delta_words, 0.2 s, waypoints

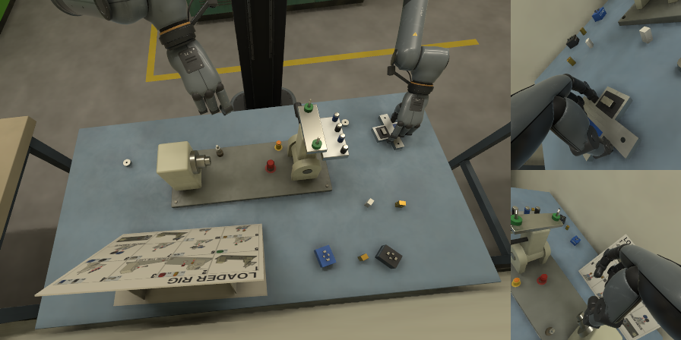R -113 444 352, 0 100 0, 46 0 -89, 19, tips 17 22 108, 26 70 109, 6 44 75, -13 40 67. L 421 736 451, 0 100 -1, 20 1 98, 43, tips 16 -6 123, 27 -87 125, 6 -44 75, -13 -40 67. Base. Camera 752, -5 92 40, 100 5 0

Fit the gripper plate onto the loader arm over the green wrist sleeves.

R right 0 open 1t500499500i500500500m500500500r500500500 L down 1 tipaway 0 close 16t501493500i500509500m500500498r500500498 B500500500
